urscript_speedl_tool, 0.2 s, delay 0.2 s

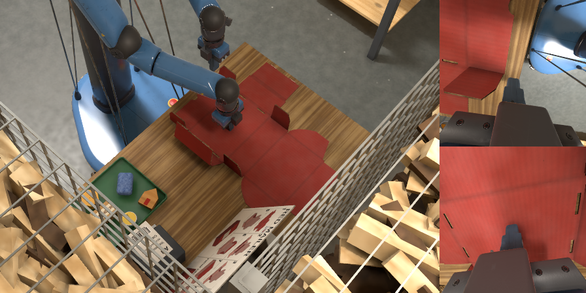R 94 1709 1020, 8 99 9, -66 12 -74, 0. L 47 1686 1233, 5 100 -4, -74 7 66, 0. Base. Camera 2503, 3 87 48, 100 -4 0

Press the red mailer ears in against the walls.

speedl(in_tool([0.000, 0.000, 0.000, 0.00, 0.00, 0.00]), a=5) # right
rq_move(255) # right
speedl(in_tool([0.002, -0.062, -0.018, 0.00, 0.00, 0.00]), a=5) # left
rq_move(254) # left
set_base([0.000, 0.000, 0.00])
